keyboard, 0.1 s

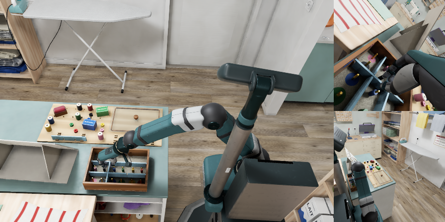R -218 1065 626, -3 100 6, -100 -3 -1, 11, tips 16 33 125, 21 60 125, 4 59 125. Base. Camera 1133, 4 73 68, 100 -6 0

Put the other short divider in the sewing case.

> r5 s1 x1 middle -1 1 1
